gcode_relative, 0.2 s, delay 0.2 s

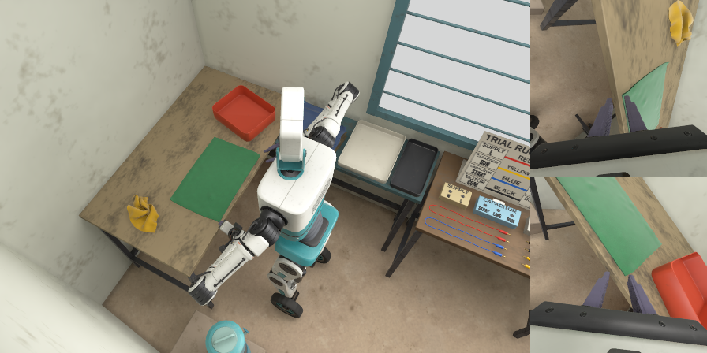R 350 -279 843, 68 23 -70, 64 -65 41, 43. L 337 167 832, 64 -29 -71, 74 2 67, 28. Base. Camera -298 722 2596, 29 -43 -85, -86 -50 -4

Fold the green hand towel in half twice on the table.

T1 G91 G1 X-0.1 Y-0.2 Z-2.7 A-5.7 B-2.6 C5.4 S43.1
T2 G91 G1 X0.0 Y0.0 Z0.0 A0.0 B0.0 C0.0 S29.1
